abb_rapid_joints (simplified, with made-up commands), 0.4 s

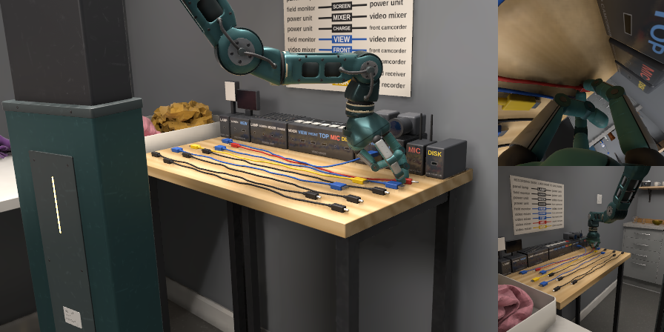R joints 47 25 62 3 -91 36, 384 -392 13, 7 -57 -82, 10 -81 58, 20, tips 0 29 105, 12 7 154, -11 6 154. Torso joints 773. Base. Camera -724 -786 355, 79 55 -26, 56 -83 -5
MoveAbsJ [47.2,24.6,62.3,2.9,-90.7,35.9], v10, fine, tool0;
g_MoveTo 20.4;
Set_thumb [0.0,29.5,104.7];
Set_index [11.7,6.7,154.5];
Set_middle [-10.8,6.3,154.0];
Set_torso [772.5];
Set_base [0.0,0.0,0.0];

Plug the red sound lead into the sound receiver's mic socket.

MoveAbsJ [47.8,23.5,68.3,2.7,-96.0,32.0], v60, fine, tool0;
g_MoveTo 5.2;
Set_thumb [0.0,29.4,104.7];
Set_index [-0.1,0.1,148.0];
Set_middle [-0.8,0.3,148.5];
